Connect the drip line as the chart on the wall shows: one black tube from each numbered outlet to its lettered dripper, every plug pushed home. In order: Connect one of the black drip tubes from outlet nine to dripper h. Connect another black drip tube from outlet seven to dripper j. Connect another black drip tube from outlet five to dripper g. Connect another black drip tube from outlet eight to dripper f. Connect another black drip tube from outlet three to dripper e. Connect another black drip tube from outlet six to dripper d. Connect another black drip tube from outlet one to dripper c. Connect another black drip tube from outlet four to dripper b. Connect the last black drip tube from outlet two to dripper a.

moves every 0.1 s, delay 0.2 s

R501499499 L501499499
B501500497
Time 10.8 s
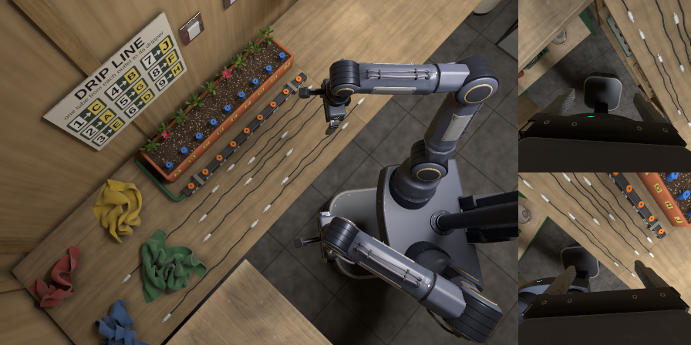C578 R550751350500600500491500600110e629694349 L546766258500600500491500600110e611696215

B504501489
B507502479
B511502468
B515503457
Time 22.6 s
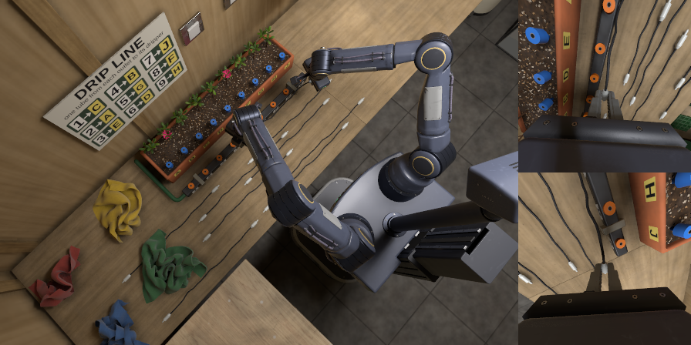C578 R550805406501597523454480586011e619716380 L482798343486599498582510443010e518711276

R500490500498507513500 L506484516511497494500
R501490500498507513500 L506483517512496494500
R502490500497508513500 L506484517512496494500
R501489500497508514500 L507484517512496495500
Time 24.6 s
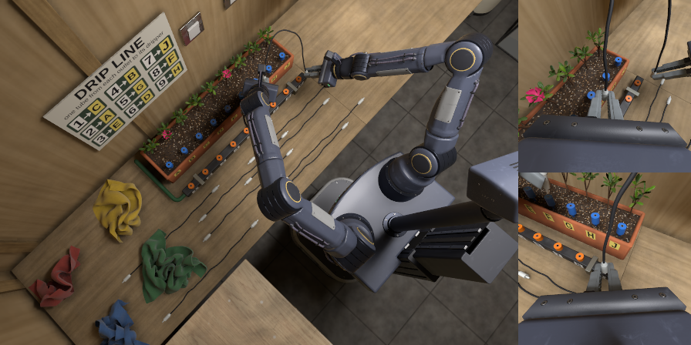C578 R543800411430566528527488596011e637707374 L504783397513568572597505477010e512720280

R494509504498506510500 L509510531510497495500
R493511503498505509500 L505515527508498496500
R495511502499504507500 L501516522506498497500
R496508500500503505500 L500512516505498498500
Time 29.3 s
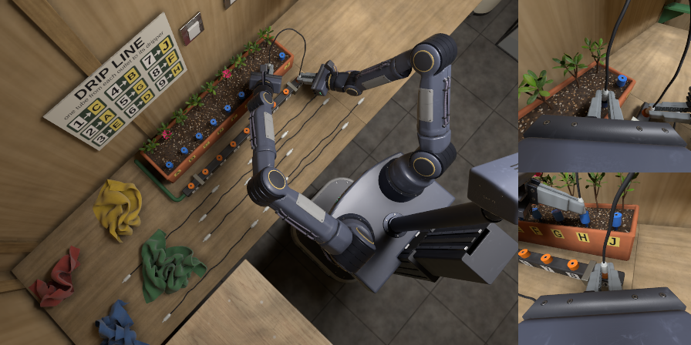C578 R538813413421549536541500591011e618715379 L509797417514549586599500484010e504742293

hold
R500504499 L499507500
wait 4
R500503499 L499506500
R500502499 L499504500
R500501499 L499503500
R501499499 L499501500
R500498499 L500500500
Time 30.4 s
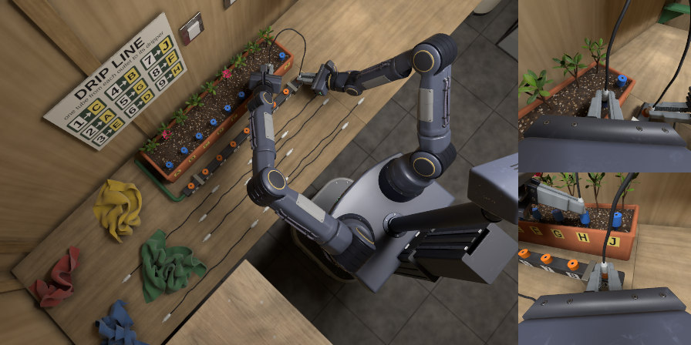C578 R538813413421550536541500591011e618715379 L509797417514549586599500484010e504742292

R500497499 L500499500
L500498500
hold
hold
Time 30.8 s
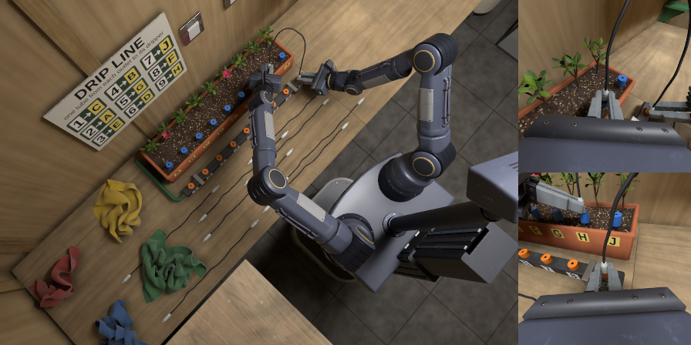C578 R538813414421551535541501591011e619714378 L509797417514550585599500484010e505741293

hold
L500499500
hold
R500498499
R501498499501500501514 L500500500500500500515
R501498499501500501510 L500500500500500500510
R501498499500500501500
hold
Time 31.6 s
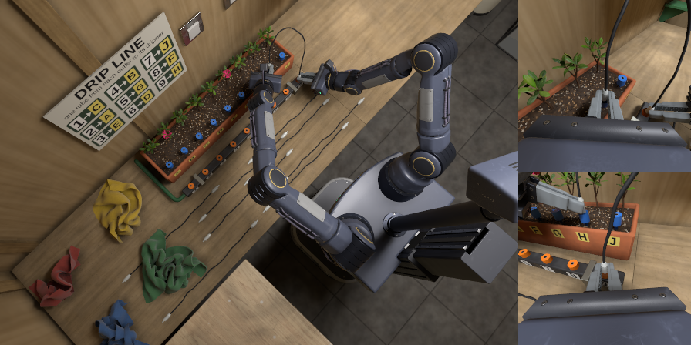C578 R538813413421551535541500591011e618714378 L509797417514551585599500484010e505741293

hold
hold
hold
hold
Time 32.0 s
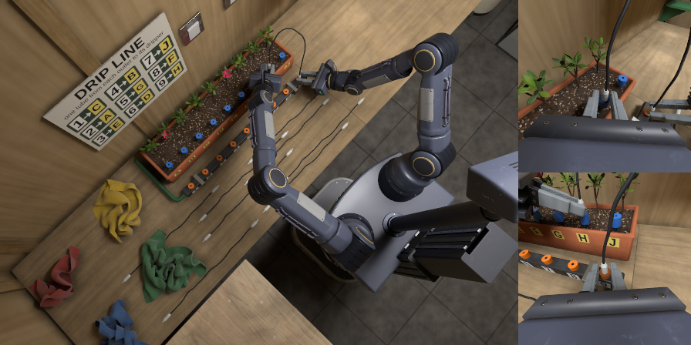C578 R538813414421550535541501591021e619714378 L508798417514551585599500484020e505741293

R500500499
R500500499
R499500499
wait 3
R509497495 L499496491
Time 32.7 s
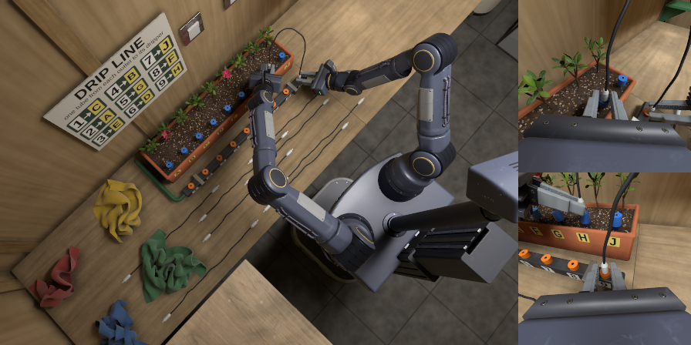C578 R538813413421550535541501591021e618715378 L509797417514551585599500484020e505741293

R517494491 L498493482
R523492489501499498500 L496490472499500501500
R523491489501498496500 L496489468497501502500
R520492492501495492500 L494490468493503504500
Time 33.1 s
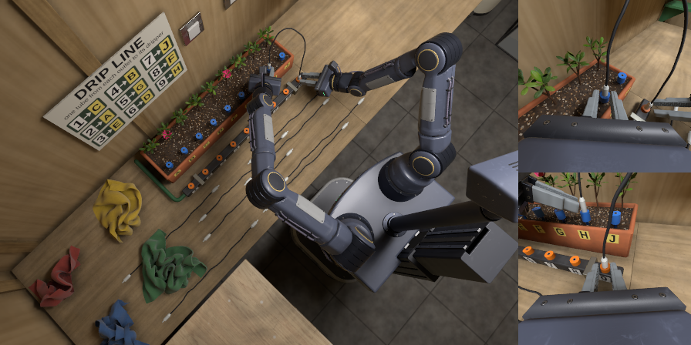C578 R543812411421550535541500591021e621713377 L508796412514551585599500484020e504739290

R515493495502493488500 L495492469490504505500
R511494498503492487500 L495494471488504506500
R509495497503491486500 L496494471487504506500
R509496498502491485500 L497493472487504506500
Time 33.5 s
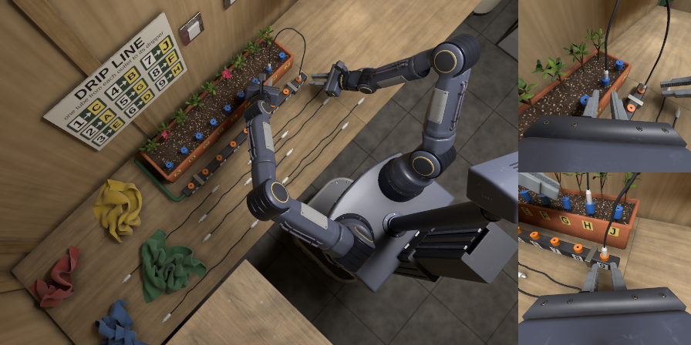C578 R550809409426560531534493594021e629707373 L505792399514560579598504480020e505729281

R509496499502492486500 L497493472487504506500
R509495500503493487500 L496494474488504506500
R508495499503493488500 L496495476489504505500
R508494499503493488500 L495495477489504505500
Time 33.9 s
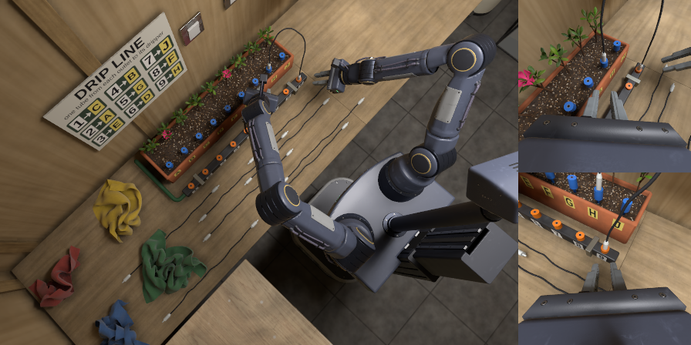C578 R553807408436573525520485597021e638706373 L504790388512575566596508473020e511719277

R508494497503492487500 L495494475488504506500
R508494497503491486500 L496493473488504506500
R508494497502491486500 L496493471487504506500
R508495498502492486500 L496495472487504506500
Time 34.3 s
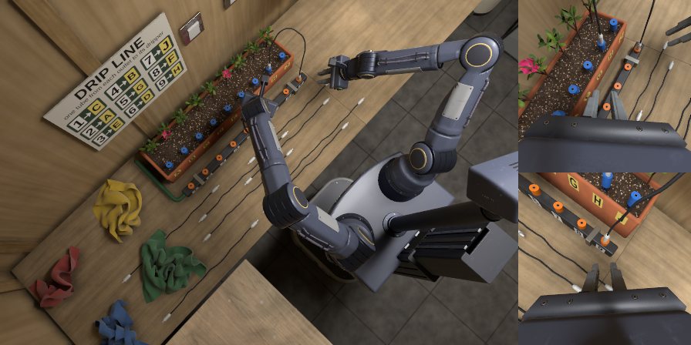C578 R557805408448583522505478597021e649711378 L502788378509585552593511466020e515714275

R507497499503492486500 L495497474487504507500
R506500500503492486500 L496503475487504507500
R506502501503491485500 L497509476487504506500
R506504501503491485500 L497513478487504506500
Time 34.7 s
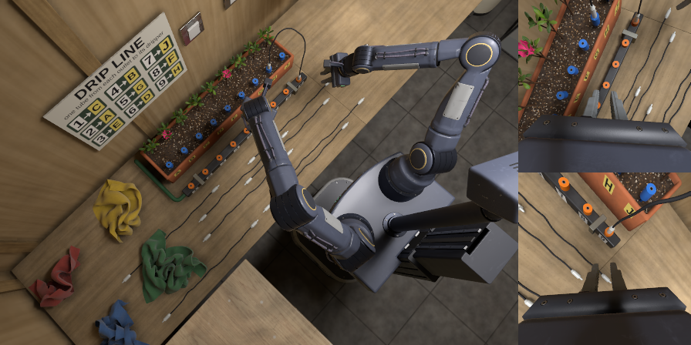C578 R560804408463591519489475596021e648712379 L499786367503594535590513458020e519710274

R505505502503492486500 L496514480488504506500
R505506502503492486500 L496515480487505507500
R505505502503492486500 L497516481487505506500
R505505502503492485500 L497517481487504506500
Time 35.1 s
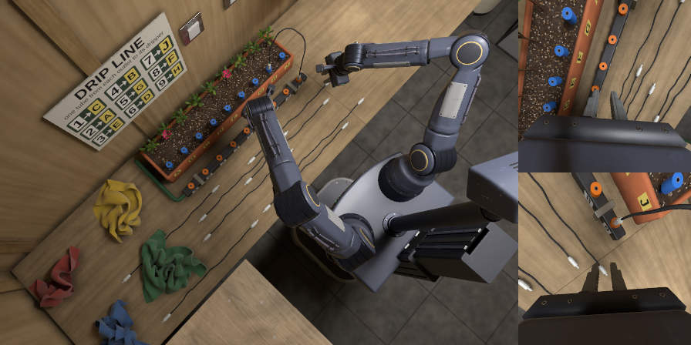C578 R562806409481596519472475593021e643714381 L498792358496598518586512451020e522709276

R505505503503492485500 L496516481488504506500
R505506502503491486500 L496516480488504507500
R505505502503491486500 L496516480487504507500
R505505502503492486500 L496516480487504506500
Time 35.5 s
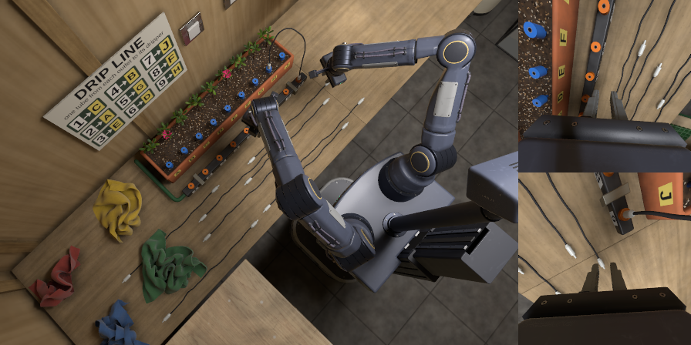C578 R564809410499598522456480587021e635716384 L496799351488599500582510443020e523710280

R505505502503492486500 L495515480488504506500
R505505502503492485500 L495516480487504506500
R505505502504491485500 L496516481487504507500
R505506502503492486500 L497515482488504507500
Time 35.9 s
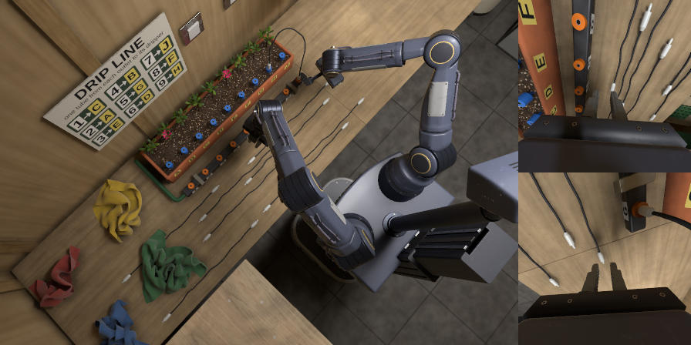C578 R566811411515595527442487580021e628719385 L494806343478596483577507437020e524711285

R505505502503493488500 L496514482489504506500
R504503501503494489500 L497512484490503505500
R503502500502495491500 L498509488492502504500
R503501501501496494500 L500505492495502502500
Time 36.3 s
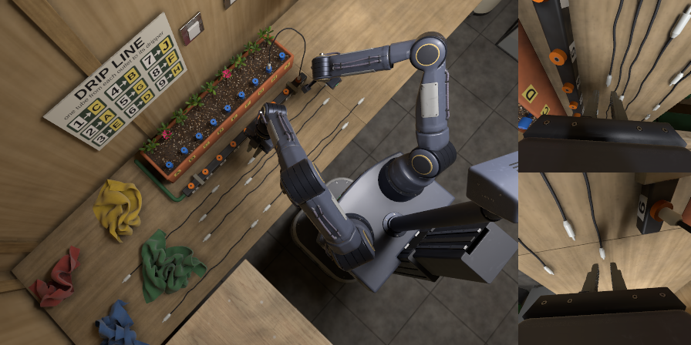C578 R568814413530589533431496573021e619722386 L492813335468589469573502432020e526714291

hold
hold
hold
hold
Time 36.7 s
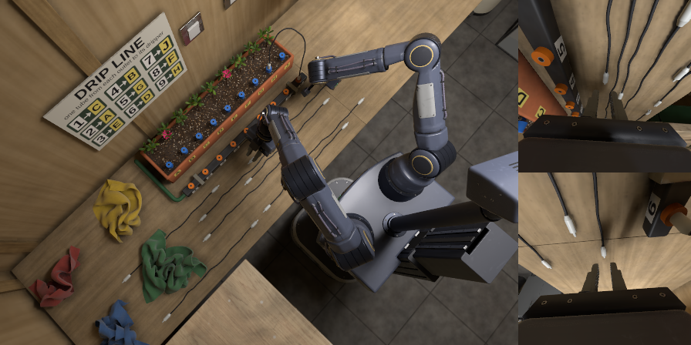C578 R569814413535587536428500570021e616724386 L492814333465587464572500430020e527715293

hold
hold
R501499499
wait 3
R501502500 L500503499
R501506500 L500507499
R501512500 L500512499
R501515500e497511506 L500516499
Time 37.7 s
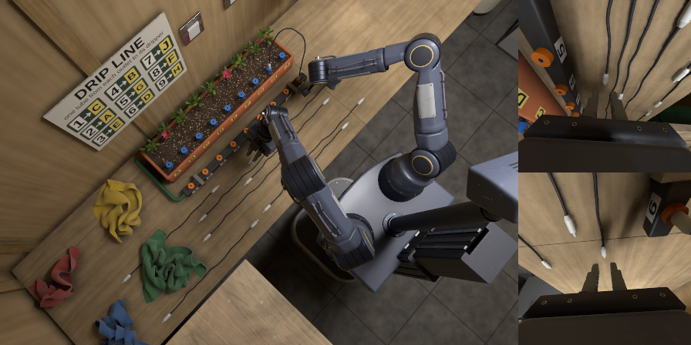C578 R569815413535587536428500570021e616724386 L492815333465587464572500430020e527716294

R501517500 L500518499
R501517499 L501517500500499501500
R501513499 L501513499
R501510499 L501509499
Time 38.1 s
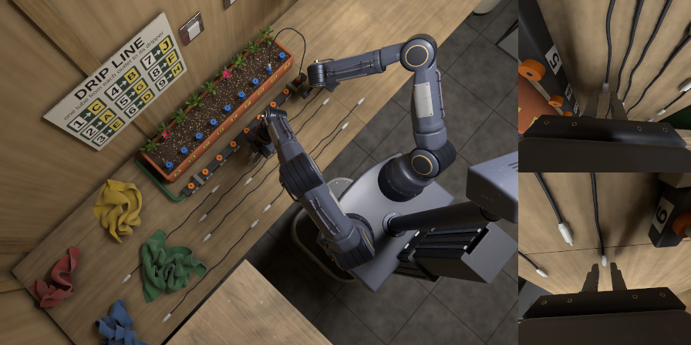C578 R569822414535587535428500570021e615727388 L492822333465587464572500430020e526719296

hold
R501501499 L500501499
hold
R501499499501500501479 L500499499500500500479
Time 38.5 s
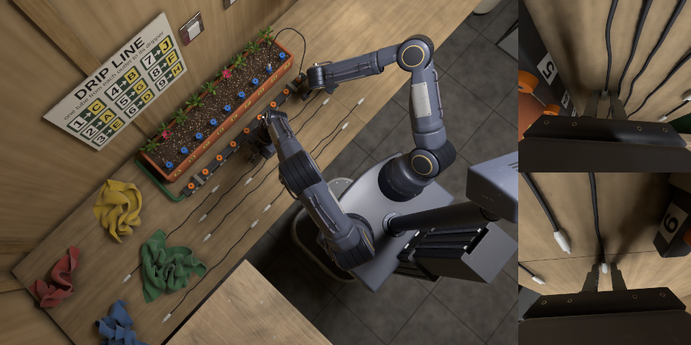C578 R569825414535587536428500570021e614730389 L492826333465586463572500431020e525721298

hold
R500499500500500500500
hold
hold
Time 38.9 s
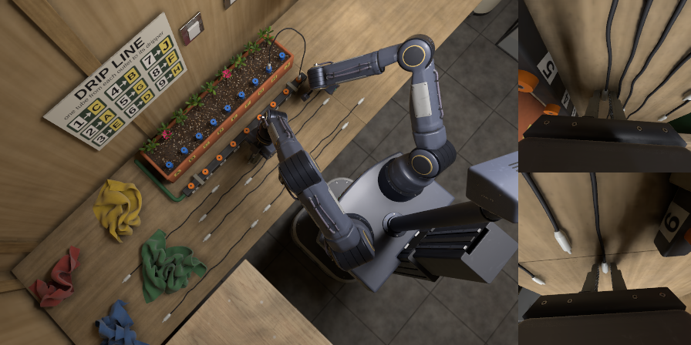C578 R570825414534587536428499570021e614729388 L492826333465586463572500431012e525721298

hold
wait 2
R501492498500500501500 L503492500501500500500
R502483497499500502500 L506484502502499499500
R502474495498500503500 L511475504504498499500
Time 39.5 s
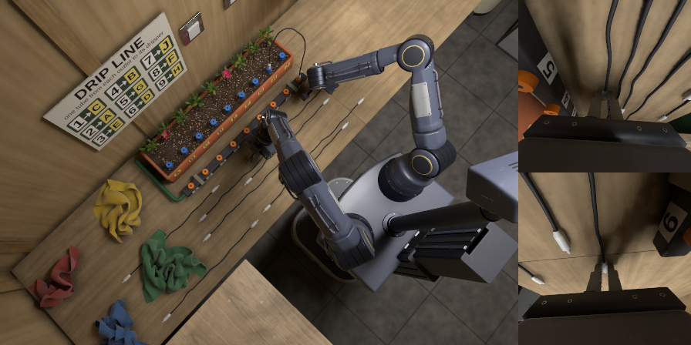C578 R569825414534587536428500570011e614729388 L492825333465586463572500431010e525721298

R502469495497501503500 L513471506505498499500
R502469497495501505500 L513471508507497499500
R501470500494501507500 L511473510509495498500
R499476502493502509500e523492500 L510478512511493497500
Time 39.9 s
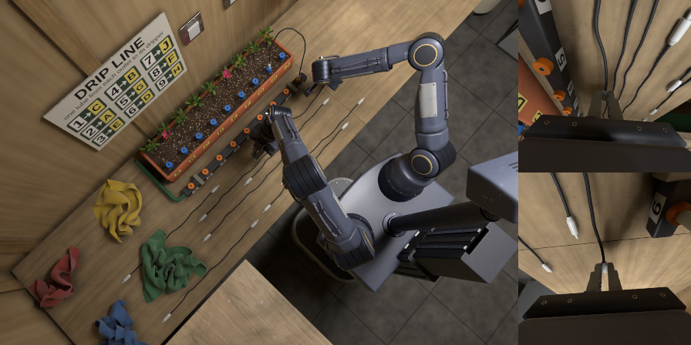C578 R570814412531589533429499570011e619723386 L496815335467589468574503433010e528715294

R498479504491502511500 L510482514513493497500
R498482505491502511500 L510485513513493498500
R498481505491502511500 L510485512513493498500
R498480504491502511500 L510484514513493497500
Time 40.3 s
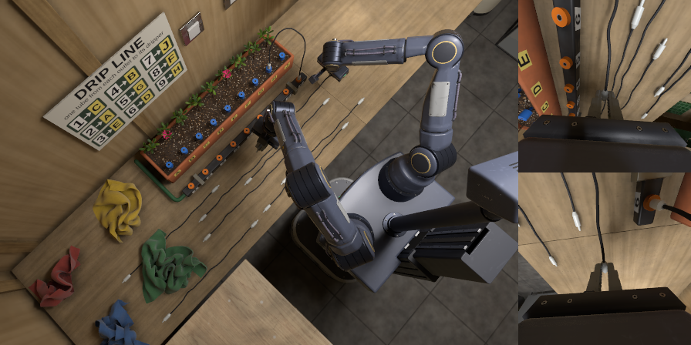C578 R570805414518596522431497572011e629719385 L500807341473594480580511441010e529710287

R498479505491502511500 L510483515514493497500
R498480504491501511500 L510484514514493497500
R497480504491501511500 L510485513514493497500
R497480504491502511500 L510486514513493497500
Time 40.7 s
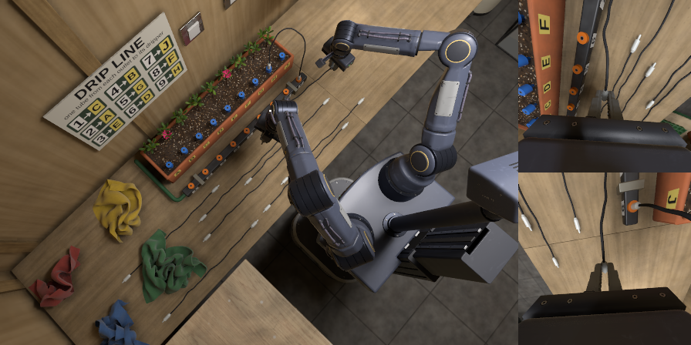C578 R568797416504600509433496574011e637717385 L504800347477597496586518453010e530706282

R498480505491502511500 L510485514513493497500
R499481505492502511500 L510484514513493497500
R498480504491502511500 L509483514514493497500
R498481504491502511500 L509484514513493498500
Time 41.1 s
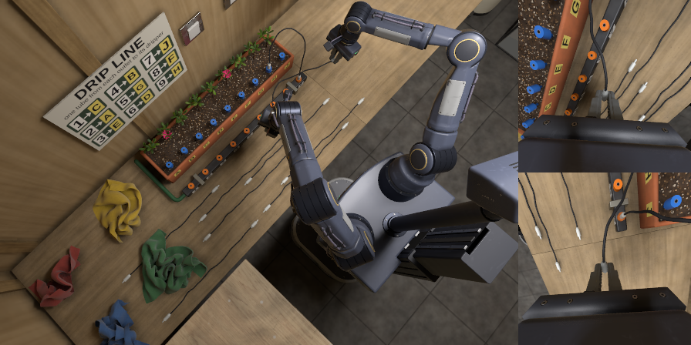C578 R567788419487599496436495576011e643718385 L508794353481597513591522466010e532703277

R499482505491502511500 L510484514513493498500
R498482505491502511500 L511485514514493497500
R496483505492501511500 L509487513514493497500
R491486507492501511500 L506492513513493497500
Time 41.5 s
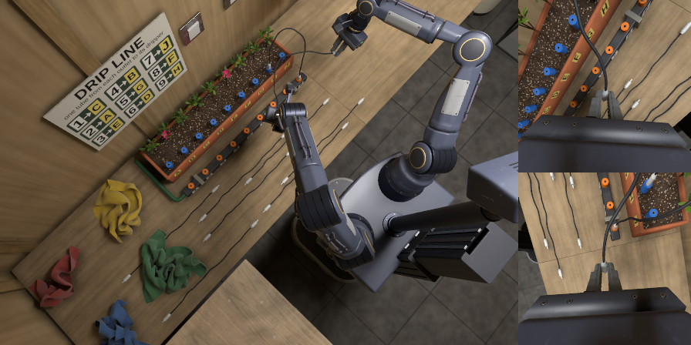C578 R567781421472595484439495579011e648719386 L513788360482594529595524480010e534700272

R487490509492501510500 L504496513513493497500
R484493511492502510500e493522516 L503498513514493497500
R482493510492502510500 L503498512514493498500
R483493511492502510500 L503499512514493498500
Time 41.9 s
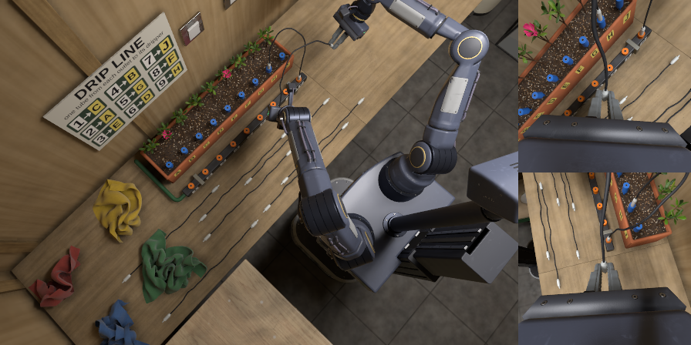C578 R563776425458587474441495580011e649724389 L515785366483588545597522494010e535699270

R484493510493501509500 L503499512513493498500
R483494510493501509500 L502500511513493497500
R482493510493502510500 L502498512513493497500
R482494511492502510500 L502498511514493498500
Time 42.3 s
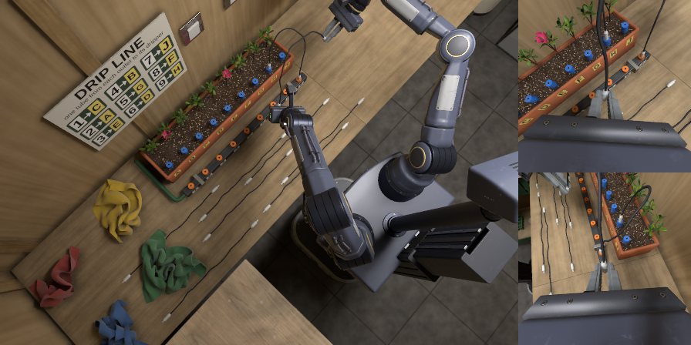C578 R556773430446577466443497582011e645733395 L516785371480578559598519509010e538698270

R483493511492502510500 L503499511513493498500
R483493511493502509500 L503499511513493497500
R482493511493502509500 L502500512513493497500
R481499507494501508500 L500503511512493498500e541505532
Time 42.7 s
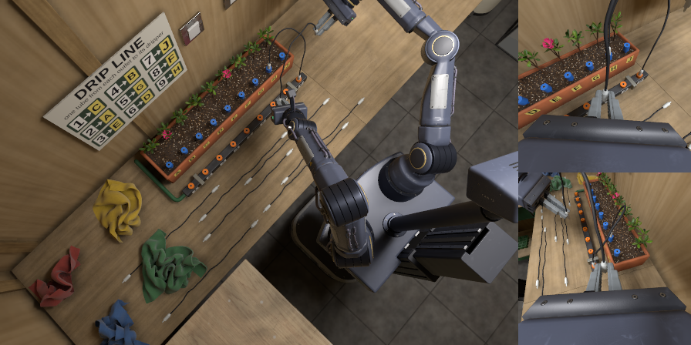C578 R548771435435564459446498584011e638741399 L517785377476567570597512521010e547696275

R479508504495501507500 L498508510511494499500
R477517497497501505500 L495516509508496499500
R474525491498501503500 L493525507506497499500
R473529488 L492529506504497499500
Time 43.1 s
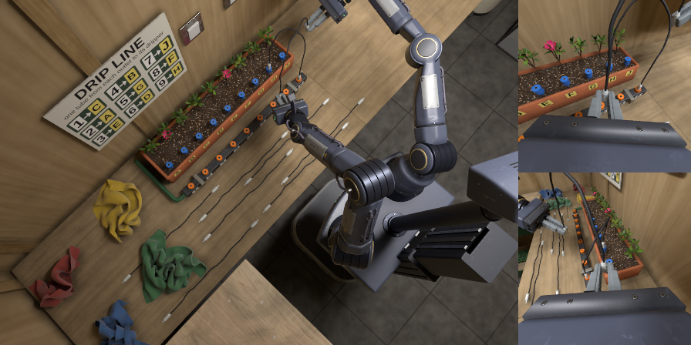C578 R540772439428553455447500585011e630749401 L517787382472556578595504531010e562698287

R473531488499500501500 L494530506504498500500
R474529487 L495530505503499500500e506526533
R477525486500500501500 L495529504502499500500
R482519487 L497524502
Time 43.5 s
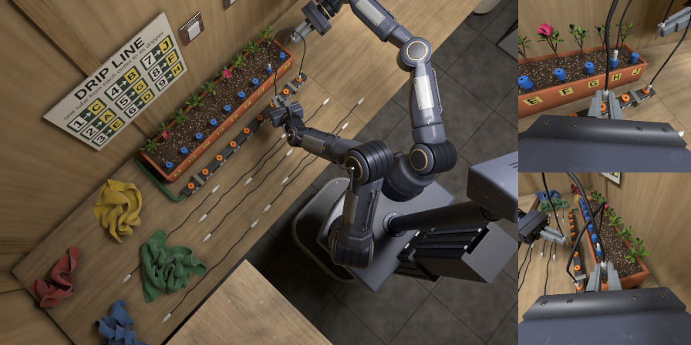C578 R529785434427550454447500585011e625756403 L514799385470551580594501535010e566707301

R487513489 L498519501
R493505493 L500509500
R498501496
L500499499
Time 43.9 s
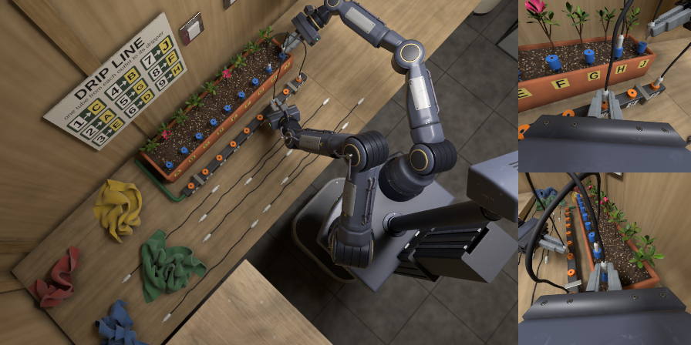C578 R522793430426550454447500585011e622760403 L513809387469550581594501535010e567715310

hold
hold
hold
hold
hold
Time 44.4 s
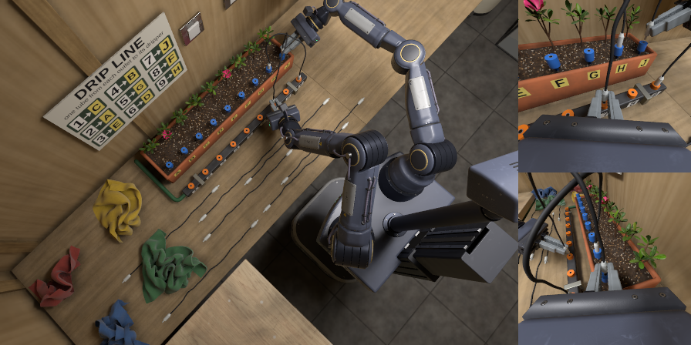C578 R521793430426550454447500585011e622760403 L513809387469550581594501535010e567716311

hold
L500499498
R500499498
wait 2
R500498498
R500499498
R500500498 L500500499
R500502499 L500501499
R500503499 L500502499
R500504499 L500503499
R500504498 L500503499
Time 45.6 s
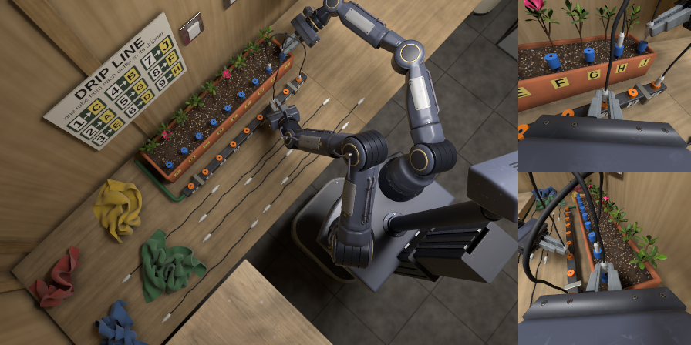C578 R521793430426550454447500585011e622760403 L513809387469550581594501535010e567716311

R501504499 L500504499
R500505499 L499504498
R500505499 L499505498
R500506499 L499506499
